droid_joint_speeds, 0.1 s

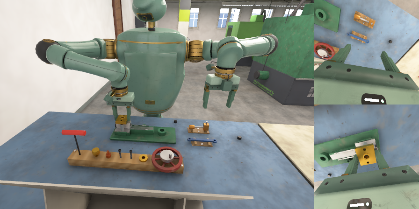R joints 103 32 -106 122 -119 92 63, 372 -102 91, 0 0 -100, -1 -100 0, 47. L joints 122 67 -109 124 135 -107 99, 385 299 188, 0 0 -100, -17 99 0, 90. Torso joints 345. Base. Camera 953 88 473, -88 -5 -46, -7 100 2

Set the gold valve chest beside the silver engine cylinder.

[0.00, -0.01, 0.00, 0.03, -0.01, 0.00, 0.04, 0.65, 0.00, 0.00, 0.00, 0.00, 0.00, 0.00, 0.00, 0.18, 0.000, 0.000, 0.000, 0.00]
